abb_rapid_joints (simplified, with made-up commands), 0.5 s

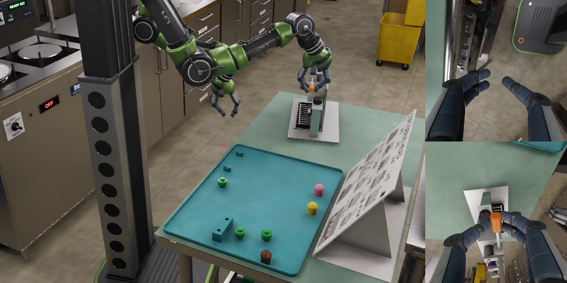R joints -32 20 91 -9 -74 -146, 562 95 1111, -6 22 -97, -100 -3 5, 11, tips 0 -14 144, 12 13 146, -12 14 146. L joints 2 -27 109 0 -110 0, 249 228 910, 19 1 -98, -98 -4 -19, 20, tips 0 19 145, 12 -18 147, -12 -18 147. Torso joints 841. Base. Camera 594 -1400 1772, -21 83 -51, 97 24 0
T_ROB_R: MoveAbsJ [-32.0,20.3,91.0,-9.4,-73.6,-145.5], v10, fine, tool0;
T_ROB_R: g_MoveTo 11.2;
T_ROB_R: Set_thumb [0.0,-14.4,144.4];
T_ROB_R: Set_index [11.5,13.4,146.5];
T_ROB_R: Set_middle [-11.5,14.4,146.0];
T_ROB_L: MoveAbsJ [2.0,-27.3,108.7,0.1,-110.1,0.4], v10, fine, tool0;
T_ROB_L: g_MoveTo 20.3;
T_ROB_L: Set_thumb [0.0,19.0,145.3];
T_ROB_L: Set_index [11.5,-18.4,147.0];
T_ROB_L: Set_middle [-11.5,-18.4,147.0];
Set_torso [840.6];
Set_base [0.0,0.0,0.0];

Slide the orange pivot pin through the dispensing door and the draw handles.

T_ROB_R: MoveAbsJ [-33.4,21.5,89.4,-10.2,-73.4,-144.1], v30, fine, tool0;
T_ROB_R: g_MoveTo 0.6;
T_ROB_R: Set_thumb [0.0,5.2,135.4];
T_ROB_R: Set_index [11.5,-4.5,138.5];
T_ROB_R: Set_middle [-11.5,-3.4,138.2];
T_ROB_L: g_MoveTo 20.8;
T_ROB_L: Set_thumb [0.0,19.2,145.3];
T_ROB_L: Set_index [11.5,-18.3,147.0];
T_ROB_L: Set_middle [-11.5,-18.3,147.0];
Set_base [0.0,-0.1,0.0];
